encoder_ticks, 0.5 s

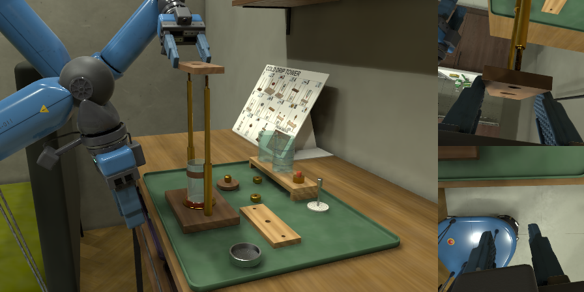R joints 17 -14 132 6 -107 -24, 361 -279 94, 21 3 -98, 15 -99 0, 40. L joints -17 30 106 52 -106 -44, 522 -99 332, 0 -80 -60, 100 0 1, 57. Torso joints 754. Base. Camera 309 -857 378, 33 90 -29, 94 -34 0
2241,1884,3551,2112,836,1779,40,1852,2393,3251,2643,847,1547,57,754,0,0,2048

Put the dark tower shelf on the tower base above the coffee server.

2241,1884,3551,2112,836,1779,40,1852,2379,3243,2638,861,1530,47,754,0,0,2048
